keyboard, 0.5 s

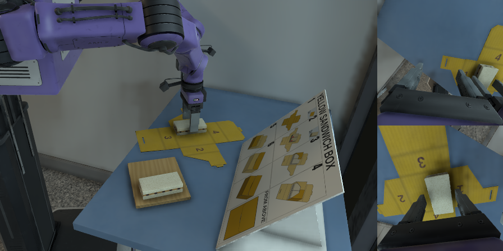R 35 555 914, 1 100 0, -28 0 96, 72. L 25 509 1078, 0 100 1, 28 1 -96, 83. Base. Camera 592, 3 53 85, 100 -5 0

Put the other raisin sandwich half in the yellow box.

R> a20 r21 s85
